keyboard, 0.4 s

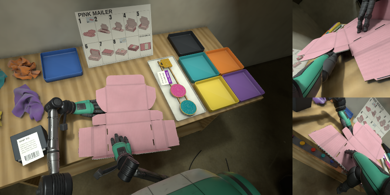R -18 848 200, 2 100 -4, -30 4 95, 96, tips -1 2 123, 24 132 109, 3 148 107, -16 132 110, -35 118 92. L -166 884 407, 19 98 7, -92 20 -33, 28, tips 56 -104 74, 26 -141 100, 5 -152 102, -17 -145 97, -40 -122 86. Base. Camera 1654, 11 84 53, 99 -13 0

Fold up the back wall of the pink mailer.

R> d1 f2 w1 thumb 0 -4 0 index 1 1 -1 ring 0 1 -1 L> d17 r2 w10 q1 index 0 -1 -1
